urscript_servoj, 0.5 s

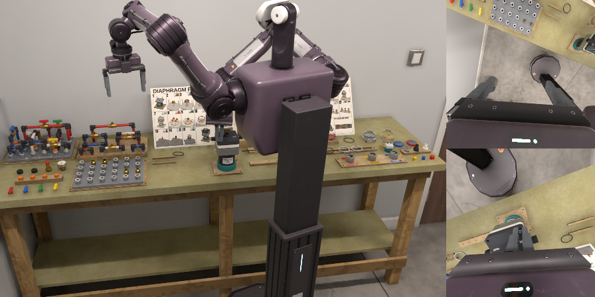R joints 120 -10 -129 98 -42 23 -132, 402 73 181, 0 1 -100, 49 87 1, 7. L joints 17 146 -11 107 -84 54 96, 314 467 496, 0 0 -100, 0 -100 0, 110. Torso joints 860. Base. Camera -1135 756 1064, 80 -36 -49, -41 -91 0
servoj([2.0890, -0.1804, -2.2517, 1.7050, -0.7341, 0.4029, -2.3115]) # right
rq_move(239) # right
servoj([0.2936, 2.5483, -0.1913, 1.8732, -1.4626, 0.9473, 1.6747]) # left
rq_move(0) # left
set_torso([0.860])
set_base([0.000, 0.000, 0.0000])

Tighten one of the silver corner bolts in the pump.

servoj([2.0117, -0.1322, -2.1714, 1.6873, -0.8643, 0.3543, -2.0891]) # right
rq_move(254) # right
servoj([0.2951, 2.5486, -0.1918, 1.8741, -1.4629, 0.9473, 1.6744]) # left
set_base([0.000, 0.000, 0.0003])
